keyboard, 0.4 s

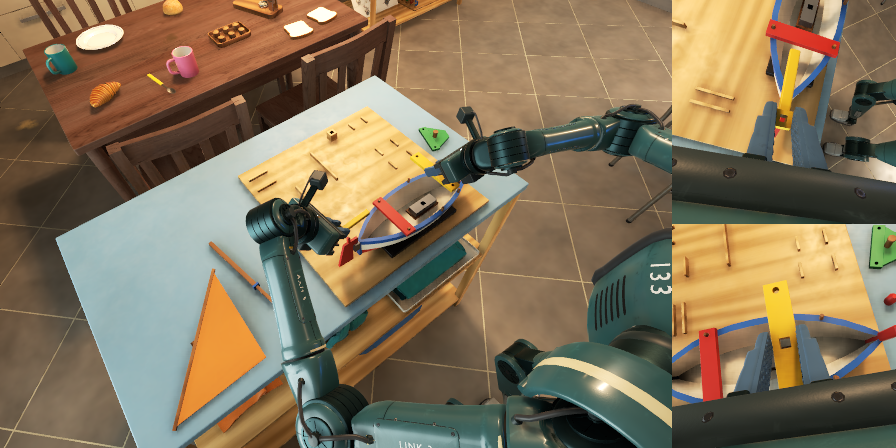R 199 642 595, -39 76 52, 80 -1 60, 25. L -18 640 434, 48 76 44, 67 1 -75, 16. Base. Camera 820, -3 82 57, 100 4 0

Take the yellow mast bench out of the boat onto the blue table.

R> d58 r18 w63 x25 L> a44 f19 s19 q16 x16
